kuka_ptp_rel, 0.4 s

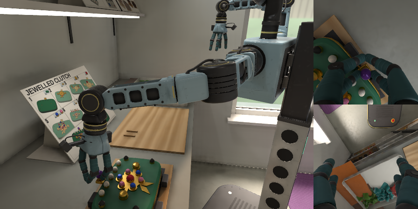R joints -1 141 24 114 -36 85 123, 365 -248 327, 0 0 -100, 0 100 0, 112, tips 19 -66 131, 19 66 131, -19 66 131, -19 -66 131. L joints 82 103 -93 72 -91 75 -38, 279 723 69, 1 14 -99, 99 -14 0, 0, tips 19 5 130, 19 -6 131, -19 -16 131, -19 16 131. Torso joints 626. Base. Camera -167 1001 476, 58 -73 -36, -78 -62 0

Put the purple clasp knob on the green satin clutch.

R: PTP_REL {A1 0.00, A2 -0.05, A3 -0.10, A4 0.12, A5 -0.07, A6 -0.13, A7 0.00}
L: PTP_REL {A1 4.26, A2 0.97, A3 -3.10, A4 0.36, A5 2.12, A6 -1.67, A7 -29.38}
L: SET_middle({middle_x 0.0, middle_y 1.0, middle_z -1.0})
SET_torso({t1 0.8})
